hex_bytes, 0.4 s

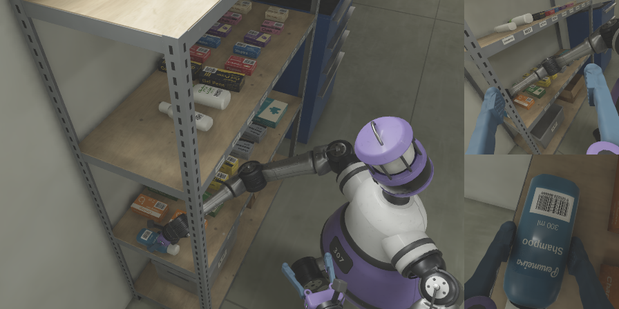R -299 1377 839, -57 80 19, 40 6 92, 63. L 191 924 497, -25 7 97, 97 1 25, 100. Camera 1404, 0 72 69, 100 0 0

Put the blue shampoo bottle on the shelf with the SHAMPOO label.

82C80079B80080080078E800800800800800800000
